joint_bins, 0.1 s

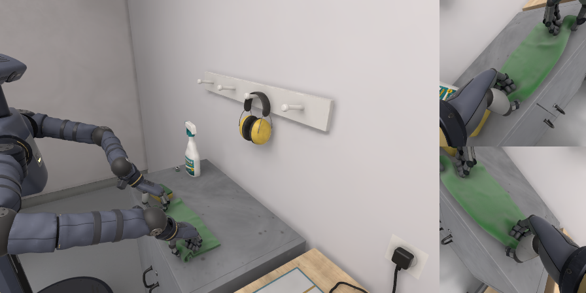R joints 82 88 -100 91 109 -38 -32, 488 -504 18, 1 1 -100, 92 38 1, 28, tips 15 30 123, 20 73 125, 4 73 125, -12 71 122, -28 72 109. L joints 75 -17 -93 73 40 -71 77, 476 -268 18, -1 -8 -100, -93 37 -3, 25, tips 15 -31 123, 21 -71 125, 5 -71 124, -12 -68 121, -28 -70 109. Torso joints 710. Camera 278 -1098 645, 47 79 -39, 86 -51 0

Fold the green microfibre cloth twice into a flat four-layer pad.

128 128 128 128 128 128 128 77 128 127 129 128 128 128 128 128 128 128 128 128 128 128 128 128 128 128 128 128 128 128 76 128 128 128 128 128 128 127 128 129 128 128 128 128 128 128 128
